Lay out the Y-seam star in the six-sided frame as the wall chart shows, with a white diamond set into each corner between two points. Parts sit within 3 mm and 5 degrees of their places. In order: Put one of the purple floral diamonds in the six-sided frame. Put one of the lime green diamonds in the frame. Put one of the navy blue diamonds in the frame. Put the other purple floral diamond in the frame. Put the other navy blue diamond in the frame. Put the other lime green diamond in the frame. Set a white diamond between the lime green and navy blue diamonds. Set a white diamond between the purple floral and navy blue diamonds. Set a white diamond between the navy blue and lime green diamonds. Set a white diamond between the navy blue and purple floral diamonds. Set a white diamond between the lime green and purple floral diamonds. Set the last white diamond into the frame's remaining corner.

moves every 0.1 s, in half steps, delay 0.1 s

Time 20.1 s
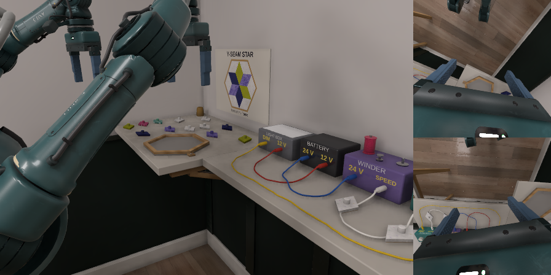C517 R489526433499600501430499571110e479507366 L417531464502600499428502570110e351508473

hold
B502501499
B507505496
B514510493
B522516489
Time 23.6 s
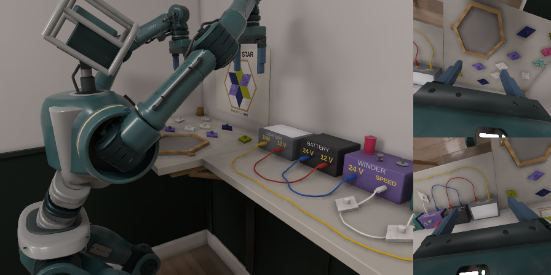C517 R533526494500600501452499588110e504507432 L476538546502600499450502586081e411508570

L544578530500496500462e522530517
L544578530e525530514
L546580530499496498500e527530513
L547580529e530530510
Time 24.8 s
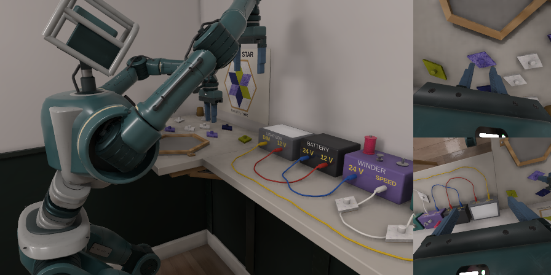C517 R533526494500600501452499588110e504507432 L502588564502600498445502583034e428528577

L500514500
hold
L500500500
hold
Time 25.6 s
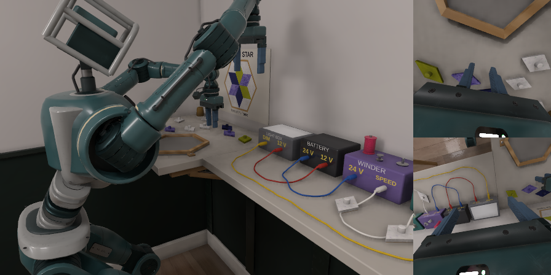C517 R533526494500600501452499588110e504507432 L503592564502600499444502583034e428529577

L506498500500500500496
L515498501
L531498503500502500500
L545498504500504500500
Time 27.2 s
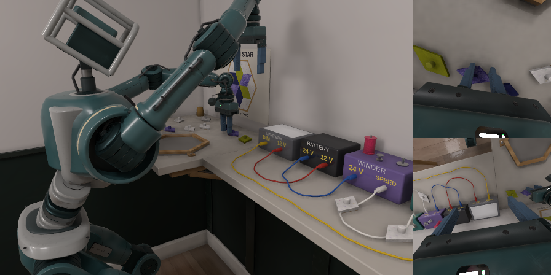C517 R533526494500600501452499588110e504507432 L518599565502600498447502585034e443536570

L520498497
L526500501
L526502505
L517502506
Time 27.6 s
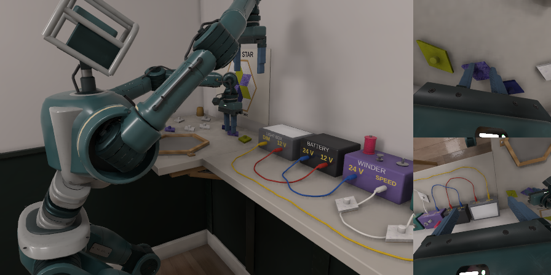C517 R533526494500600501452499588110e504507432 L523599565502600498447502585034e446537567

L510500505
hold
L503502501
L501502502
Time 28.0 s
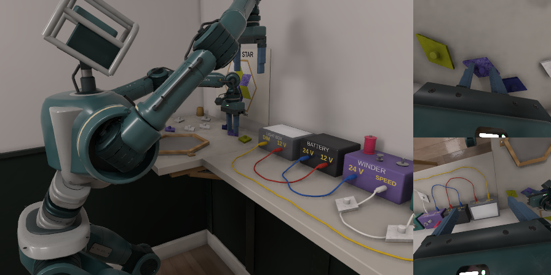C517 R533526494500600501452499588110e504507432 L525599566502600498447502585034e449539565

hold
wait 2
L500500500500500500495
hold
hold
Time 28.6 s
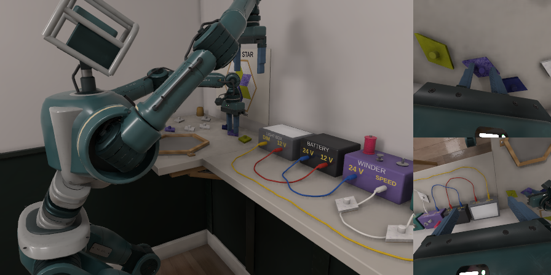C517 R533526494500600501452499588110e504507432 L525599566502600498447502585030e449539565

L500500500500500500495
hold
L500500500500500500495
hold
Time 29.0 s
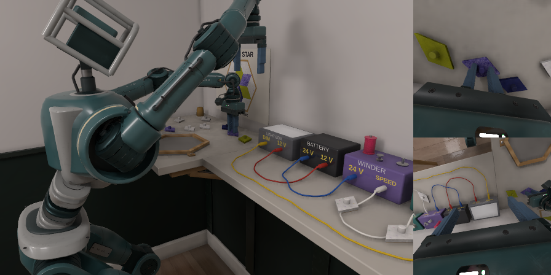C517 R533526494500600501452499588110e504507432 L525599566502600498447502585020e449539565

L500500500500500500495
hold
L500500500500500500496
hold
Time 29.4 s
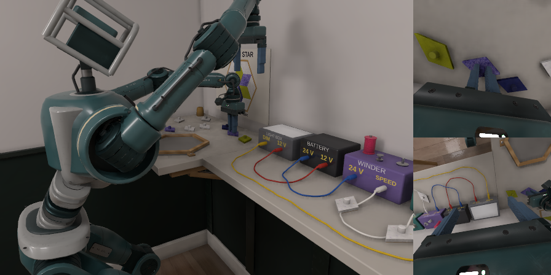C517 R533526494500600501452499588110e504507432 L525599566502600498447502585013e449539565

L500500500500500500496
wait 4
L500490500
L499478498
L493462492500498500500
L482452486500494500500
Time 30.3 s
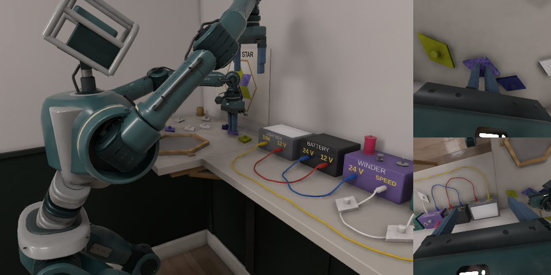C517 R533526494500600501452499588110e504507432 L525597566502600498447502585013e449538565

L463454471500488500500e465458515
L445464457500482500500e452454525
L435478448501478502500e448462526
L433486449499476503500e451470523
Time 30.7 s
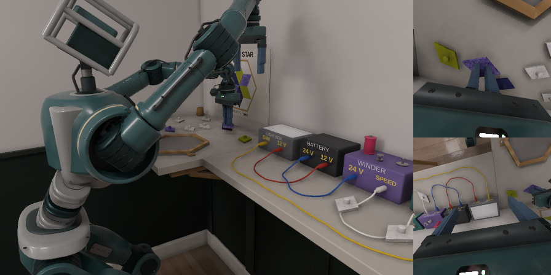C517 R533526494500600501452499588110e504507432 L517588560502600499440502580013e442530568

L432492447498476501500
L432496447498476501500
L432498447498476501500
L432500447498476501500
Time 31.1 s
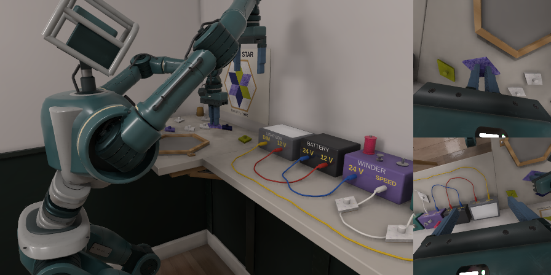C517 R533526494500600501452499588110e504507432 L503586549502600499427502569013e432524572

L433502449501476502500e465476505
L433504449501476502500e468474501
L433508449500476500500e471480503
L434514450498478501500e475486503
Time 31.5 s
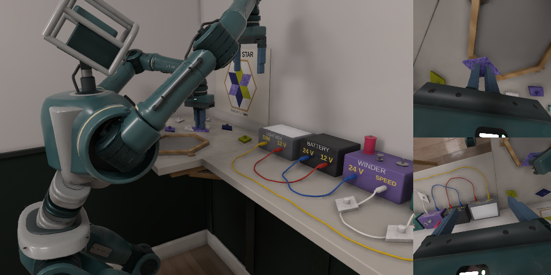C517 R533526494500600501452499588110e504507432 L489586538502600500416502555013e424519574

L446526459498482501500e485492501
L463534471498486501500
L481534484
L493526494
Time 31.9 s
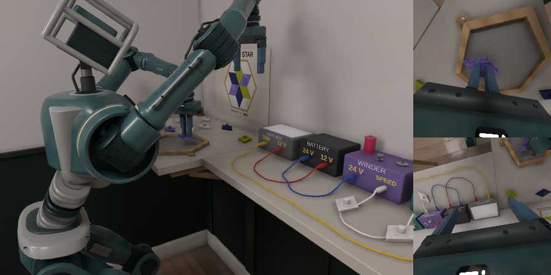C517 R533526494500600501452499588110e504507432 L477591529503600500410502543013e420517574

L499514498
hold
hold
L501500502
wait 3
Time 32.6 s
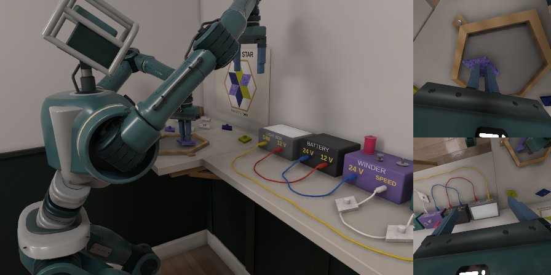C517 R533526494500600501452499588110e504507432 L476595528502600499409502542013e421519575

L502502499
L502506499
L500510500502498499500
L500512500
L500510500
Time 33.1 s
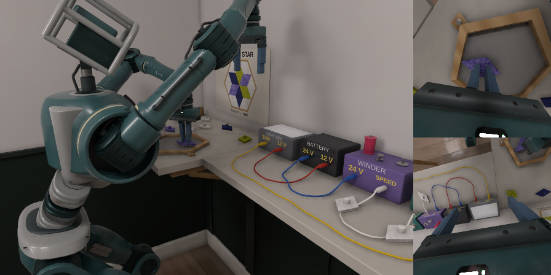C517 R533526494500600501452499588110e504507432 L477596528503600500409502541013e422519575

L500508500
hold
L500502500
hold
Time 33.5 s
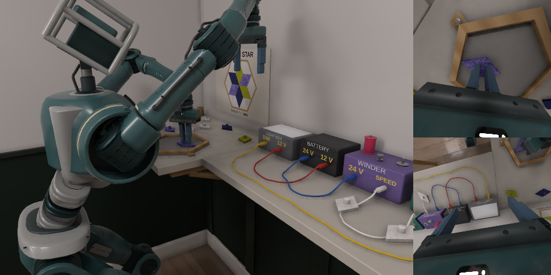C517 R533526494500600501452499588110e504507432 L477598528503600500409502541013e422519575

hold
hold
hold
hold
L500504500
hold
L500506500
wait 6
L500504500499500503515
L500502500499500503513
hold
hold
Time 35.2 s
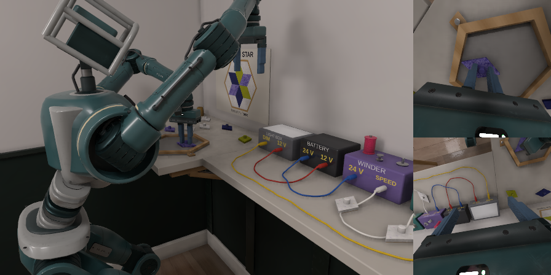C517 R533526494500600501452499588110e504507432 L477598528501600500409501541026e423520575

hold
hold
L500488500
L503476501499502498500
L515460505499506498500
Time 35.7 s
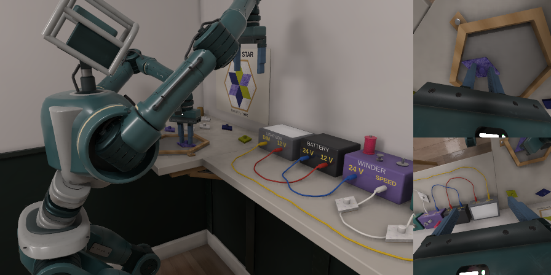C517 R533526494500600501452499588110e504507432 L477597528502600500409502541026e423520575

L529450508500510500506e503484486
L557456515501518502500
L581472520500524500500
L593490524500528500500
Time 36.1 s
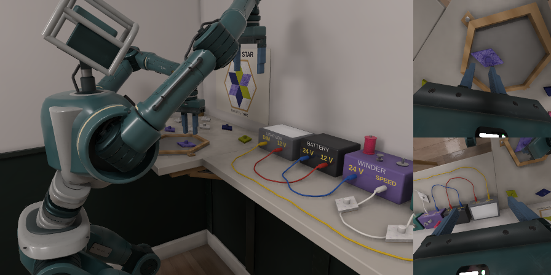C517 R533526494500600501452499588110e504507432 L483588530502600500412502548032e424517573

L593498524502530499500
L593504524502530499500e559522471
L594506526500530500500e560524466
L595510526499530498500e563530463
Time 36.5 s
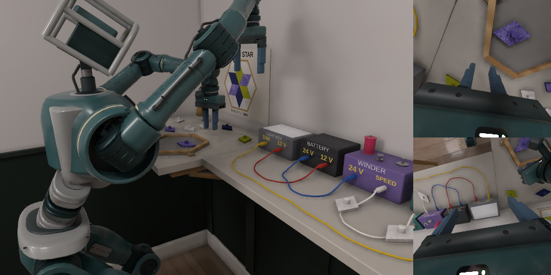C517 R533526494500600501452499588110e504507432 L503586535501600499425502566032e436522568

L595512526501530497500
L595516526501530497500
L588522524502528499500
L572536520502522499500
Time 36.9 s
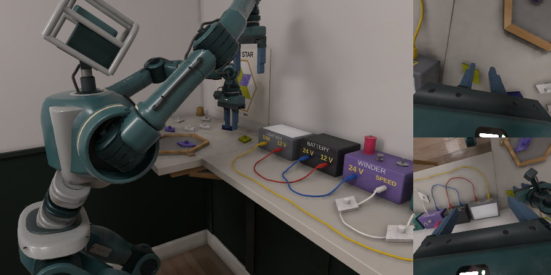C517 R533526494500600501452499588110e504507432 L523589541501600498441502581032e450530559

L552546512501516497500
L529542508501510497500
L512530504
L503516501
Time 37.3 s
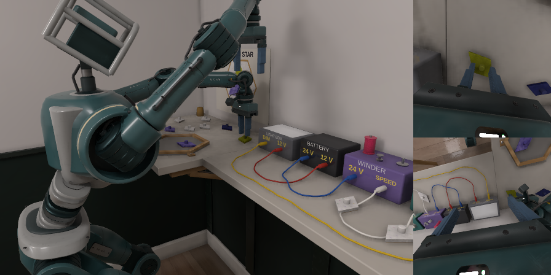C517 R533526494500600501452499588110e504507432 L535597544501600498452502588032e460539551

L500506500
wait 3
L500500500500500500495
L500502500
hold
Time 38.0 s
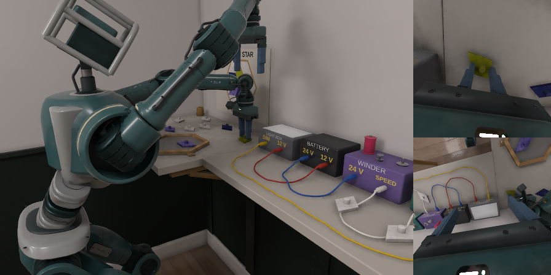C517 R533526494500600501452499588110e504507432 L535599544502600499452502588032e460540551

hold
hold
hold
L500500500500500500495
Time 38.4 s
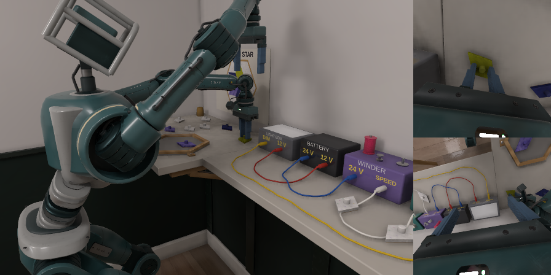C517 R533526494500600501452499588110e504507432 L535599544502600499452502588027e460540551

hold
L500500500500500500495
hold
L500500500500500500495
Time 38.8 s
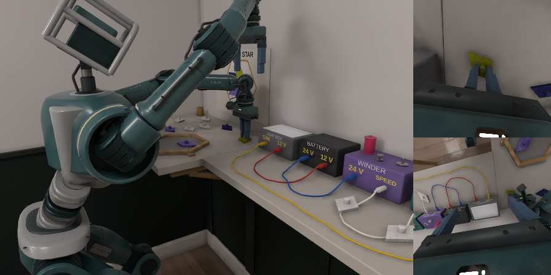C517 R533526494500600501452499588110e504507432 L535599544502600499452502588017e460540551

hold
L500500500500500500496
hold
L500500500500500500496
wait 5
L500490500
L498478501
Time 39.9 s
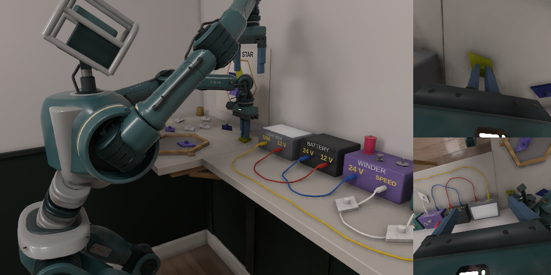C517 R533526494500600501452499588110e504507432 L535599544502600499452502588012e460540551

L488460496
L471448492500498500500
L444452483500496500500
L422466476498496501500e441448553
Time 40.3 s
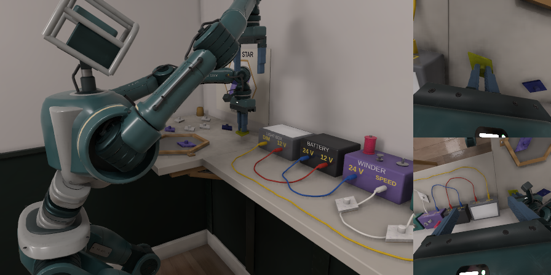C517 R533526494500600501452499588110e504507432 L531590543502600499451502587012e457535553

L410480472498496501500
L406488472499494503500
L406492472499494503500
L406494472499494503500
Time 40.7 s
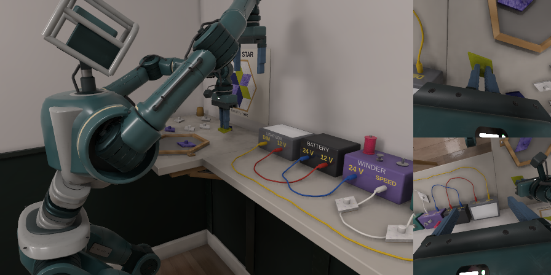C517 R533526494500600501452499588110e504507432 L512586537502600499448502585012e444526564

L405496470
L403498471500494500500e442476528
L406500472500494500500e445478523
L406502472499494503500e448484520
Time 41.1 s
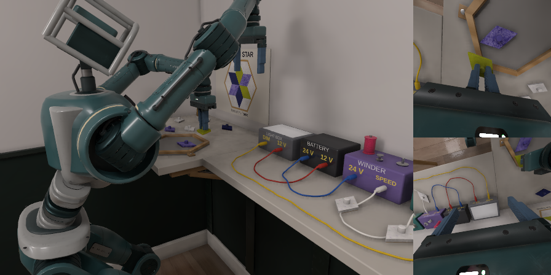C517 R533526494500600501452499588110e504507432 L492585531503600499445502583012e431521571

L406508472499496503500e451490519
L410512472499496503500e455492517
L424524475498496501500
L443534481498496501500
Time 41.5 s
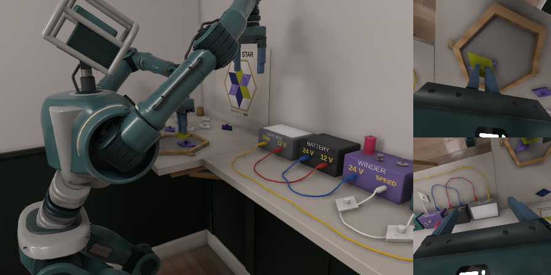C517 R533526494500600501452499588110e504507432 L473587524502600499442502581012e420518575

L468534489
L487526494
L497516499
hold
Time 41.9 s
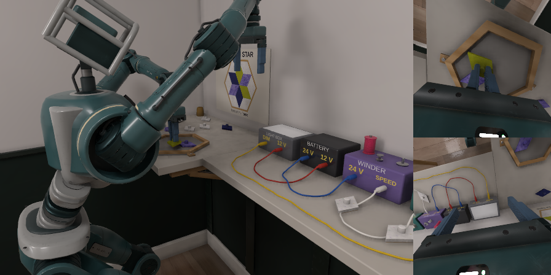C517 R533526494500600501452499588110e504507432 L467594522502600498441503581012e418520577

L501502502
hold
L500500500
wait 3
L500502500
L500506500
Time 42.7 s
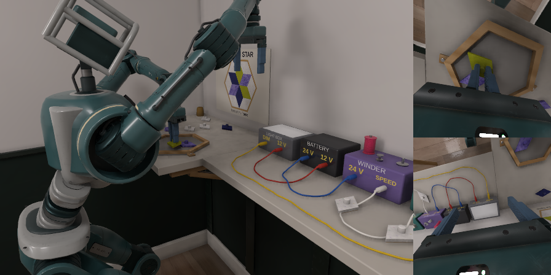C517 R533526494500600501452499588110e504507432 L467594522502600498441503581012e418520577

L500510500
L499512498500498500500
L499510498
L500508500
